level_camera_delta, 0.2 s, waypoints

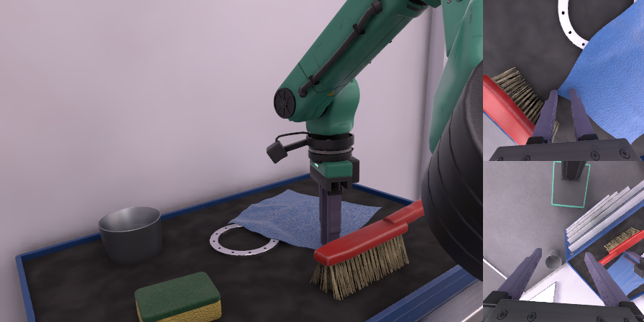R 420 43 411, 0 100 0, -98 0 20, 80. L 124 296 560, 0 100 -2, -12 2 99, 22. Camera 1273, -2 27 96, 100 6 0

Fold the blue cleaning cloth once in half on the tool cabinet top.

R500500500 L500509500501499500500
